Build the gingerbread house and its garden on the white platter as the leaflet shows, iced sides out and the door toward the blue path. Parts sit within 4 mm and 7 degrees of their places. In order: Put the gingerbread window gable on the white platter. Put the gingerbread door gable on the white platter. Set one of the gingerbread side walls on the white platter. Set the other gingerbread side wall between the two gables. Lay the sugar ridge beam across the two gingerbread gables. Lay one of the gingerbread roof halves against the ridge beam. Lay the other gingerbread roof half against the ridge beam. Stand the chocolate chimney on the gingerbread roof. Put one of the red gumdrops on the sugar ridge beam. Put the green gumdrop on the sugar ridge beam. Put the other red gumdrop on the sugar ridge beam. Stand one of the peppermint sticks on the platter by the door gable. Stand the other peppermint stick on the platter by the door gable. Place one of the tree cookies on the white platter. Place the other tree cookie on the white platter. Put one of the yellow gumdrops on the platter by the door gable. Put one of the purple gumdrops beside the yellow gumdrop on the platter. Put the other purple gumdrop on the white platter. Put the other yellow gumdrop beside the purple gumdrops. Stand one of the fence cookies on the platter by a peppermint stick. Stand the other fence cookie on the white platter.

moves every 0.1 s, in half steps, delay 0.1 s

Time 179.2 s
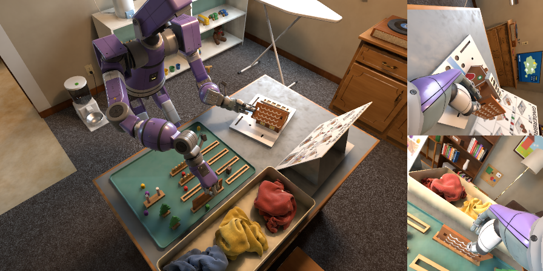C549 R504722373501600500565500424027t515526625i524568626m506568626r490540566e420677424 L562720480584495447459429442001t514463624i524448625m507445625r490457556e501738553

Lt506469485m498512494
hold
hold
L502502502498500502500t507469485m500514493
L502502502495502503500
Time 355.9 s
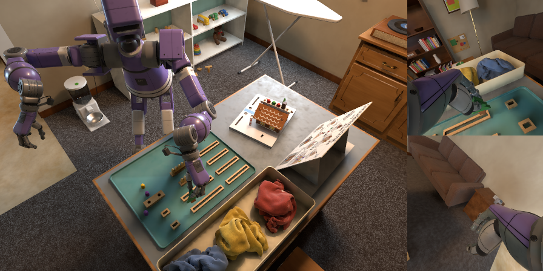C549 R327705418500600500458500409033t515522625i524571626m506571625r490540566e292662502 L491717367482596480434504575003t515463624i524446626m507444625r490458556e500705459

L568502568
L566502569500496498500
L565500571501492496500
L565500571501492494500e554502566
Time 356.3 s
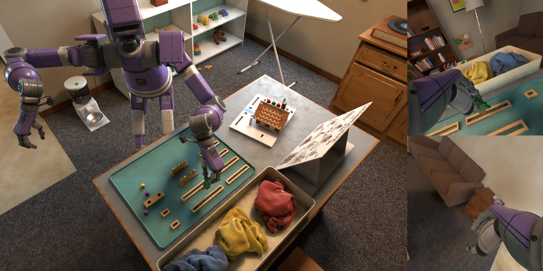C549 R327705418500600500458500409033t515522625i524571626m506571625r490540566e292662502 L505717381484597479432505573003t515463624i524446626m507444625r489457556e512709471

L563502571501492496500
L563504571499490496500
L561504571499492494500
L561502571499492494500
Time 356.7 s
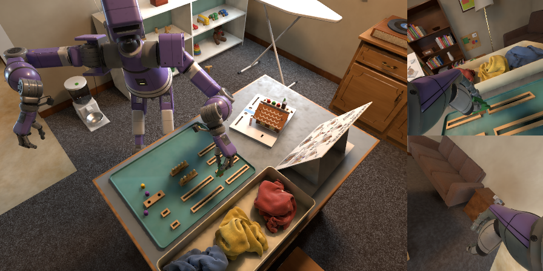C549 R327705418500600500458500409033t515522625i524571626m506571625r490540566e292662502 L519718396489597477428508568003t515463624i524446626m507444625r489457556e523710486

L563500573501490496500
L563502573501490496500
L563504573501492494500
L563504571499492494500
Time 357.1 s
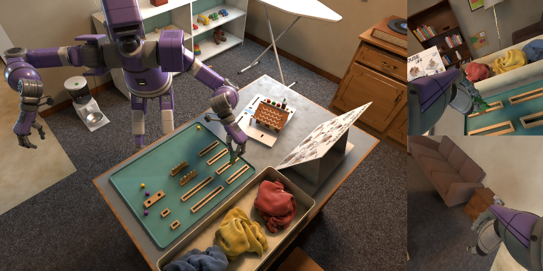C549 R327705418500600500458500409033t515522625i524571626m506571625r490540566e292662502 L532718412494597476424511564003t515463624i524446626m507444625r489457556e530709504

L563504573499492496500
L559502572501492496500
L559502572501492494500
L559504574501492494500
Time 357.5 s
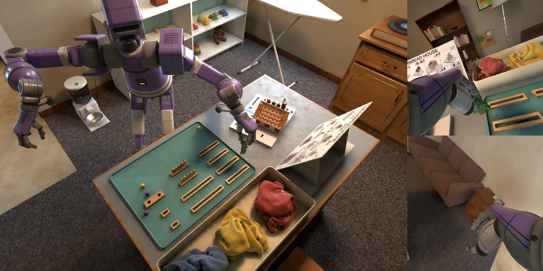C549 R327705418500600500458500409033t515522625i524571626m506571625r490540566e292662502 L544718425498597475421514560003t515463624i524446626m507444625r489457556e529711519

L557502574501494496500
L557500574500494498500
L557500576498494498500
L553502575499494496500
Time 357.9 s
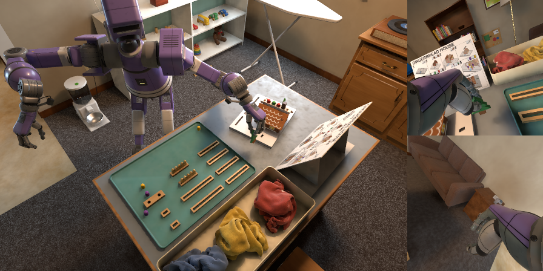C549 R327705418500600500458500409033t515522625i524571626m506571625r490540566e292662502 L557718441502597474419517556003t515463624i524446626m507444625r489457556e524715532

L549504571501494496500
L543508560501494496500
L534522542
L519534521t503483494m499508496
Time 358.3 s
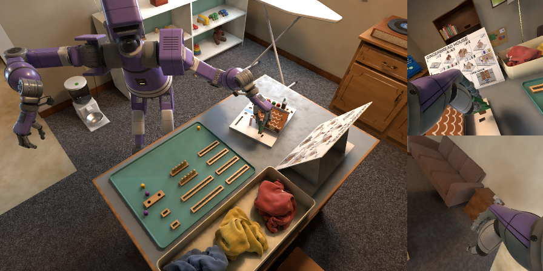C549 R327705418500600500458500409033t515522625i524571626m506571625r490540566e292662502 L568720457506596474417520552003t515463624i524446626m507444625r489457556e519717541

L509530508
L504522503
hold
hold
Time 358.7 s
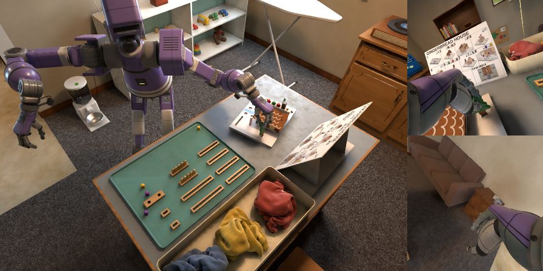C549 R327705418500600500458500409033t515522625i524571626m506571625r490540566e292662502 L570725459506596474417520552003t515463624i524446626m506445625r489457556e516719543

hold
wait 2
L500502500500496500500
L502504500498492500500
L502506500496492499500
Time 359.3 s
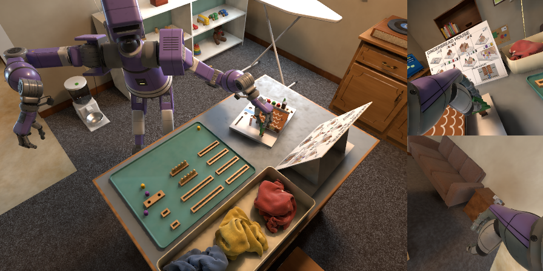C549 R327705418500600500458500409033t515522625i524571626m506571625r490540566e292662502 L570726459507596474416520550003t515463624i524446626m506445625r489457556e515720543

L500506500498496500500
L500506500
L500506500
L500506500
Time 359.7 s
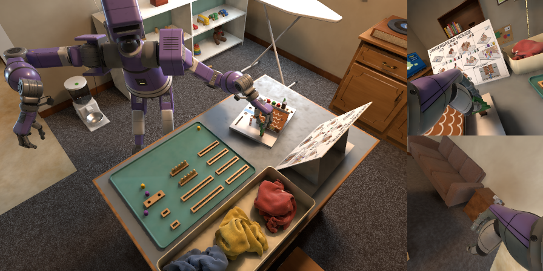C549 R327705418500600500458500409033t515522625i524571626m506571625r490540566e292662502 L571727459508596473415521548003t515463624i524446626m506445625r489457556e514721543

L500504500
hold
L500502500
L498502500
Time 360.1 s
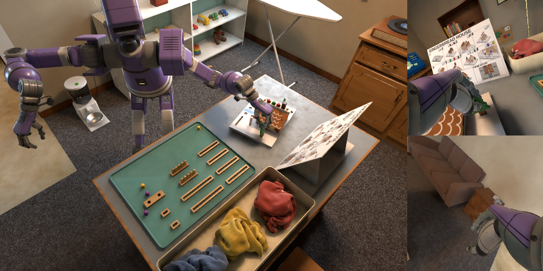C549 R327705418500600500458500409033t515522625i524571626m506571625r490540566e292662502 L570727459508596473415521548003t515463624i524446626m506445625r489457556e514721543

L498502502
L496500501
L496500499
L498502500
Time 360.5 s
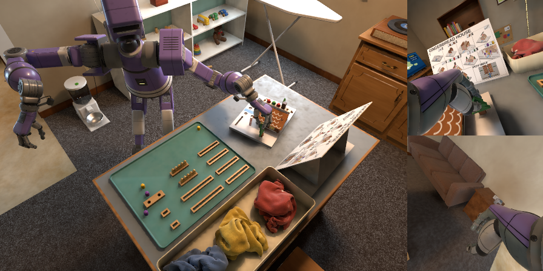C549 R327705418500600500458500409033t515522625i524571626m506571625r490540566e292662502 L570728459508596473415521548003t515463624i524446626m506445625r489457556e513721543

L500502500500500502500
L504500501501500506500
L506500499501500508500
L509502497500502510500
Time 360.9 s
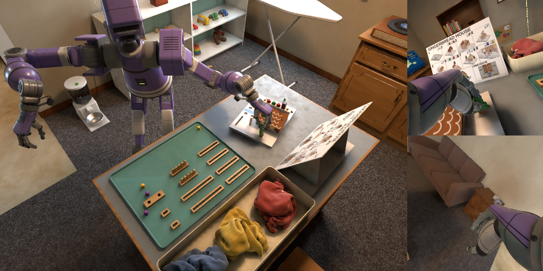C549 R327705418500600500458500409033t515522625i524571626m506571625r490540566e292662502 L570728459505596473414518548003t515463624i524446626m506445625r489457556e514721543

L511504498502502512500
L510504500502500512500
L510502500502500512500
L510502500502500512500
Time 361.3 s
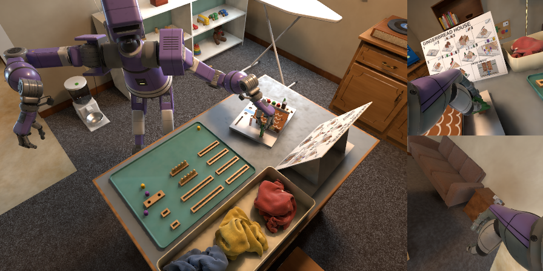C549 R327705418500600500458500409033t515522625i524571626m506571625r490540566e292662502 L572729459497597474413510549003t515463624i524446626m506445625r489457556e517719541

L508502499502500511500
L506502499501500508500
L506504499501500504500
L504504499502500502500
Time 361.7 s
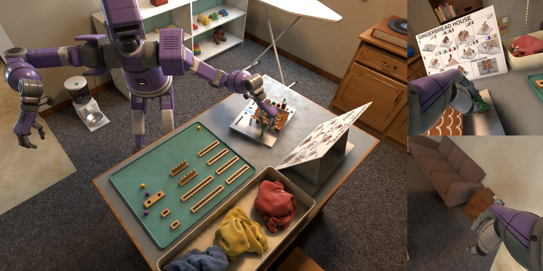C549 R327705418500600500458500409033t515522625i524571626m506571625r490540566e292662502 L573729459490596475413503549003t515463624i524446626m506445625r489457556e519718539

L500504500
L500504500
L500504500
hold
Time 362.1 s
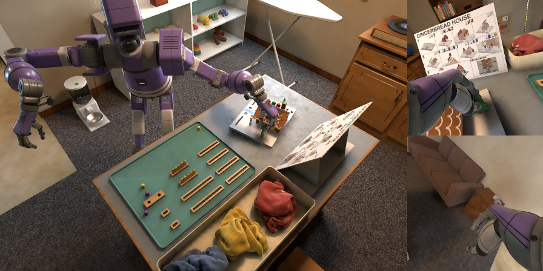C549 R327705418500600500458500409033t515522625i524571626m506571625r490540566e292662502 L573730459489596476413502549003t515463624i524446626m506445625r489457556e520717539

L500502500
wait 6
Lt503487496i498508497m500505498
Lt501496499i499503499m500502499
Lt500501500i500499500m500499500
Lt500501500i500499500m500499500
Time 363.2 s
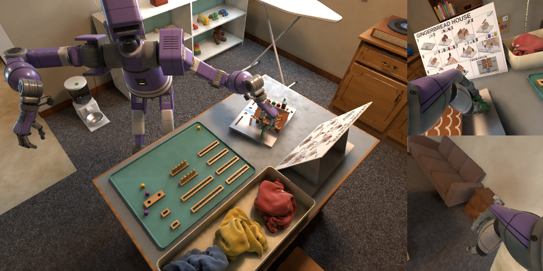C549 R327705418500600500458500409033t515522625i524571626m506571625r490540566e292662502 L573731459489596476413502549004t515464625i524446626m507445625r489457556e520717539

Lt500501500i500498500m500498500
Lt500502500i500498500m500497500
Lt500505500i500493500m500494500r500501502
Lt500510500i500487500m500490500r500501505
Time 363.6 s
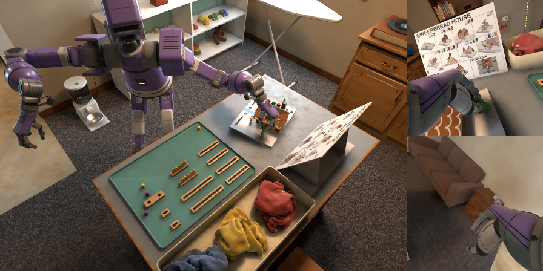C549 R327705418500600500458500409033t515522625i524571626m506571625r490540566e292662502 L573731459489596476413502549009t515466625i524443626m507441625r489457556e520717539

Lt500507500i500490500r500501506
Lr501501506
Li500499499r501501505
Lr501501504
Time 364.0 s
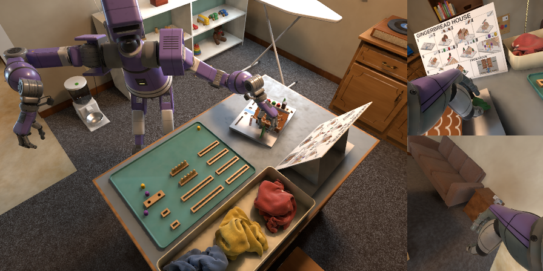C549 R327705418500600500458500409033t515522625i524571626m506571625r490540566e292662502 L573730459489596476413502549027t515474625i524432626m507432625r490459563e520717539

hold
L500502502r500500501
hold
L500500500
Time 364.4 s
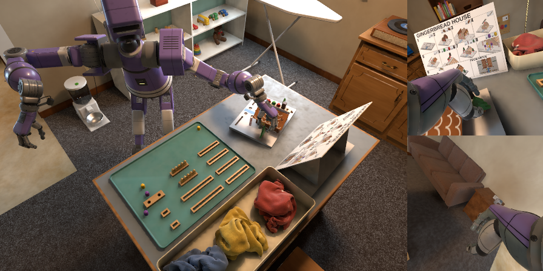C549 R327705418500600500458500409033t515522625i524571626m506571625r490540566e292662502 L573731459489596476413502549027t515474625i524433625m507432625r490460566e519717539

hold
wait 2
L500490500
L498474500
L495454495500502500500
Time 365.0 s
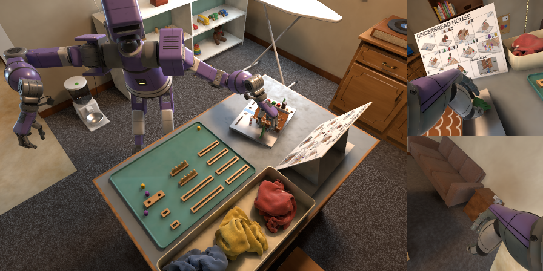C549 R327705418500600500458500409033t515522625i524571626m506571625r490540566e292662502 L573729459489596476413502549027t515474625i524433625m507432625r490460566e520717539

L486442488500506498500
L470456475501516492500
L455482464502526488500
L448498459502530488500
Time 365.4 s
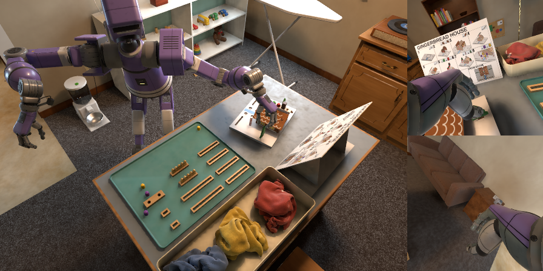C549 R327705418500600500458500409033t515522625i524571626m506571625r490540566e292662502 L569720455491597477417505556027t515474625i524432625m507432625r490460566e523714537

L446502461502532488500e506492503
L447504465502532486500
L451506466502532486500
L451508466502532486500
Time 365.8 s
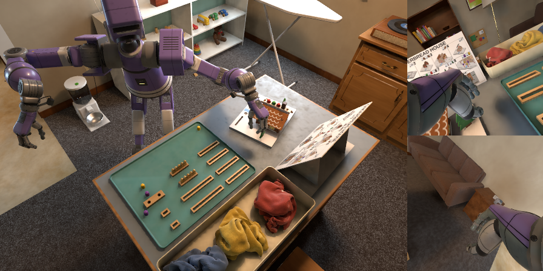C549 R327705418500600500458500409033t515522625i524571626m506571625r490540566e292662502 L558720447496598481433512573027t515474625i524432625m507432625r490460566e524713537

L453512466502530488500
L453514468502530488500
L451514466502532486500
L451514466502530486500
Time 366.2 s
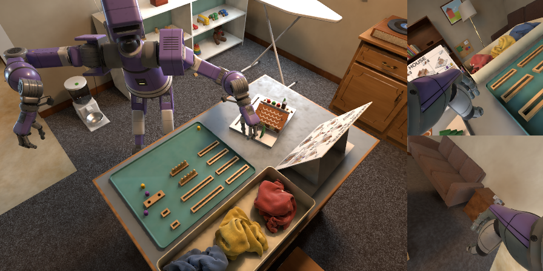C549 R327705418500600500458500409033t515522625i524571626m506571625r490540566e292662502 L548723440502599483453516587027t515474625i524432625m507432625r490460566e525712536

L451516466502530488500
L451516468502532488500
L446514469502532486500
L445512467502530486500
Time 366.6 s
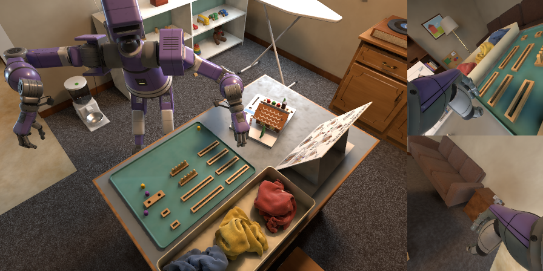C549 R327705418500600500458500409033t515522625i524571626m506571625r490540566e292662502 L538726433508598484476517595027t515474625i524432625m507432625r490460566e528710534

L441508464502532488500
L435506465502532488500
L430502466502530488500
L427500466502530488500
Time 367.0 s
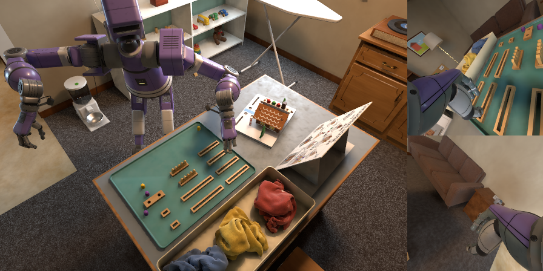C549 R327705418500600500458500409033t515522625i524571626m506571625r490540566e292662502 L524728426514598484500517599027t515474625i524432625m507432625r490460566e531706529

L421498463502532486500
L415496462502532486500
L413494464502530488500e511478431
L411494463502530488500
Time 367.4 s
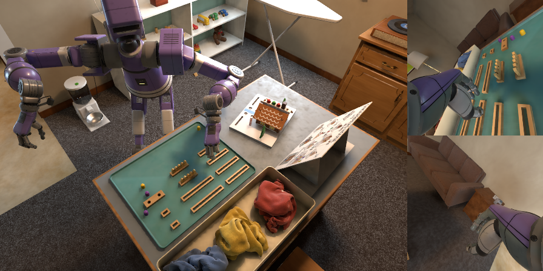C549 R327705418500600500458500409033t515522625i524571626m506571625r490540566e292662502 L508727418520596482524513596027t515474625i524432625m507432625r490460566e536699517

L408494465502530488500
L405494464502530490500
L405494464502528490500
L405496462501524492500
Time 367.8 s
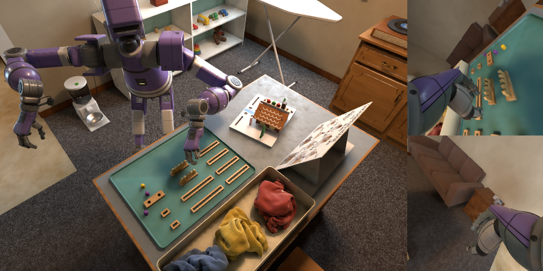C549 R327705418500600500458500409033t515522625i524571626m506571625r490540566e292662502 L488726410525595479545508589027t515474625i524432625m507432625r490460566e533702500

L403498462501520492500
L403502462501516494500
L405506462501512496500
L406506465501510496500
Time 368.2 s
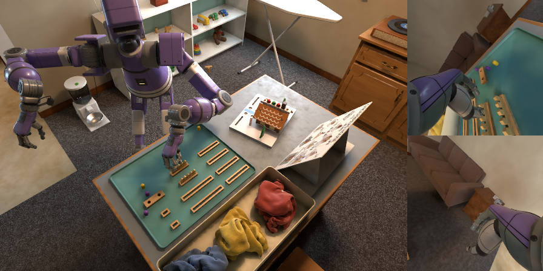C549 R327705418500600500458500409033t515522625i524571626m506571625r490540566e292662502 L468726402527593476557504582027t515474625i524432625m507432625r490460566e520710482

L404504466
L406504470498504500500
L403506472498504500500
L413514472
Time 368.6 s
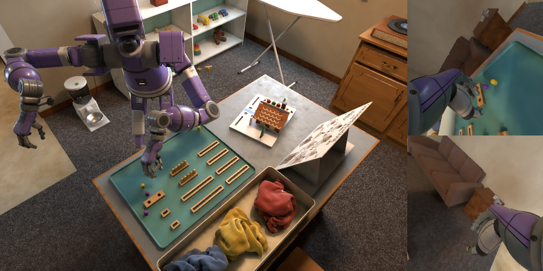C549 R327705418500600500458500409033t515522625i524571626m506571625r490540566e292662502 L447727395528593475561503579027t515474625i524432625m507432625r490460566e504714468

L427524474500502500500
L448536481500502500500
L472540487
L489534492
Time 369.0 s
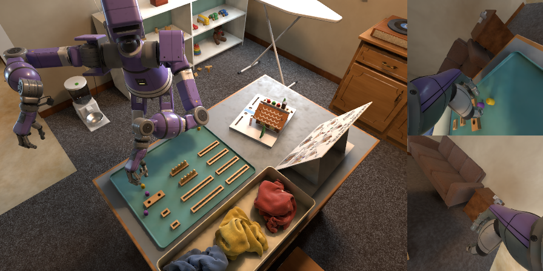C549 R327705418500600500458500409033t515522625i524571626m506571625r490540566e292662502 L434733390528593475562502579027t515474625i524432625m507432625r490460566e491716462

L497520495
hold
L500504500
hold
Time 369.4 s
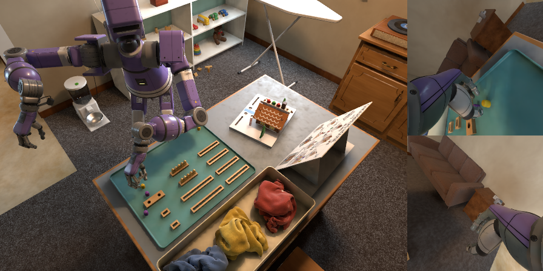C549 R327705418500600500458500409033t515522625i524571626m506571625r490540566e292662502 L433737389528593475562503579027t515474625i524432625m507432625r490460566e490717463

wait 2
L500502500
L500506498
L501514496
L501518496
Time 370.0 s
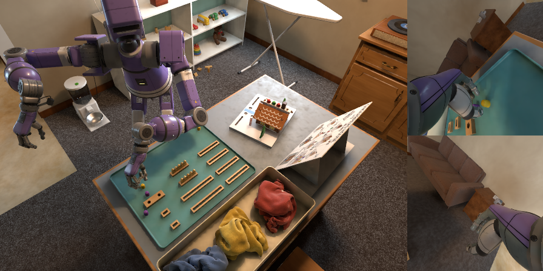C549 R327705418500600500458500409033t515522625i524571626m506571625r490540566e292662502 L433738389528593475562503579027t515474625i524432625m507432625r490460566e490718463

L501520496500502500500
L501518496
L502518498
L500516500
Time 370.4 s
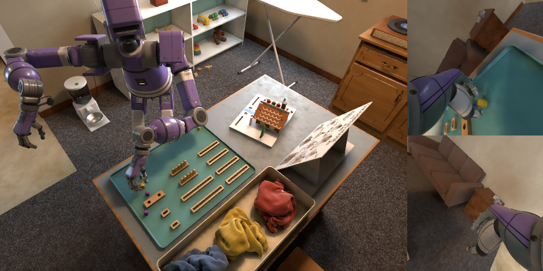C549 R327705418500600500458500409033t515522625i524571626m506571625r490540566e292662502 L433742388528593475562503578027t515474625i524432625m507432625r490460566e490719464

L500510502
L498506502
hold
hold
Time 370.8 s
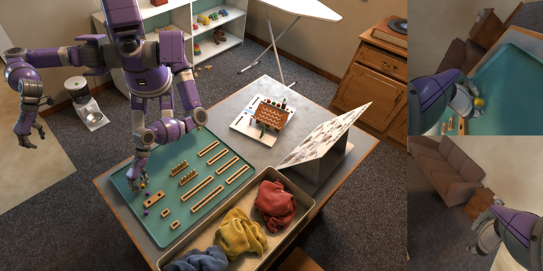C549 R327705418500600500458500409033t515522625i524571626m506571625r490540566e292662502 L433744388528593475562503578027t515474625i524432625m507432625r490460566e490719465

hold
Lt500493500i500504501m500505500
hold
Li500505500m500505500
Lt500494500i500507500m500505500
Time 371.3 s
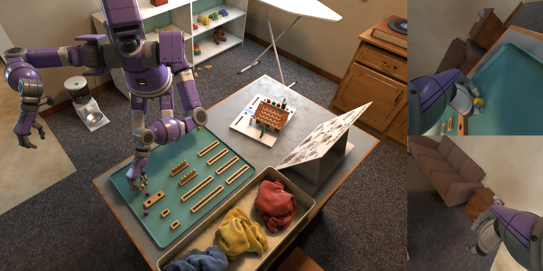C549 R327705418500600500458500409033t515522625i524571626m506571625r490540566e292662502 L433744388528593475562503578018t515469625i524436626m507436625r490460566e490719465

Lt500495500i500507500m500505500
Lt500499500i500501500m500505500
Lm500505500
Li499500499m500506500
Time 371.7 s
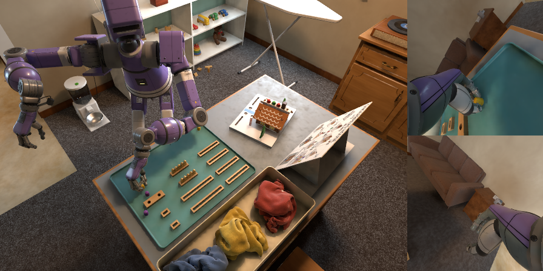C549 R327705418500600500458500409033t515522625i524571626m506571625r490540566e292662502 L433744388528593475562503578012t514468625i524439626m507442626r490460566e490719465

Lt501493498i499506499m500501499
Lt501488497i499508498m499502498r500500498
Lr500500497
L502496500i499506498
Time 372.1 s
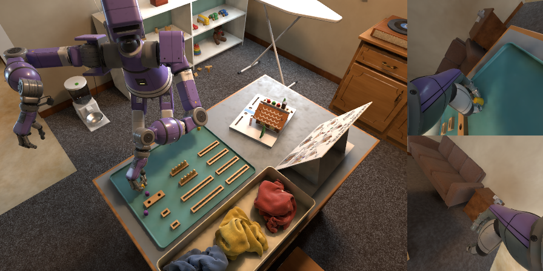C549 R327705418500600500458500409033t515522625i524571626m506571625r490540566e292662502 L433744388528593475562503578010t514466625i524440626m506443625r490460565e490719465

L502488498r500500497
L504472501i499507498r500500497
L506456503
L521450509502500500500r500500497
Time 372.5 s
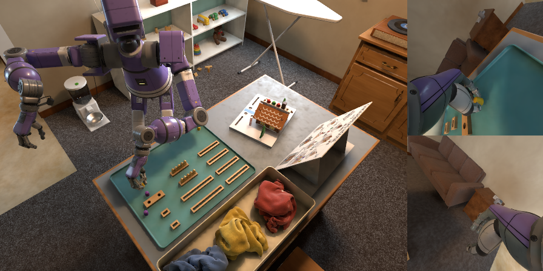C549 R327705418500600500458500409033t515522625i524571626m506571625r490540566e292662502 L433740388527593475562503578009t514465625i525440626m506443625r490460561e490719464

L546452518503500505500
L569462523505500507500
L585474526507500509500i498508498r500499499
L591482525506502511500t502490497i498509497
